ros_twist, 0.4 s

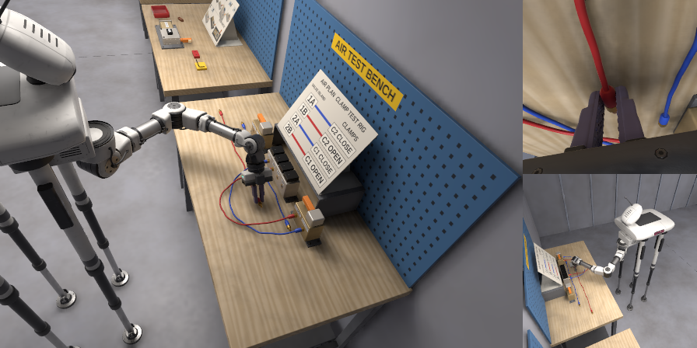R 746 -206 889, -5 -49 -87, 99 -10 0, 14. Base. Camera 298 -894 1880, 38 59 -72, 89 -44 11

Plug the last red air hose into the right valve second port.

twist: {linear: {x: -0.011, y: 0.029, z: 0.087}, angular: {x: 0.00, y: 0.00, z: 0.59}}
gripper: {position: 0.000}
cmd_vel: {linear: {x: 0.000, y: 0.000}, angular: {z: 0.000}}
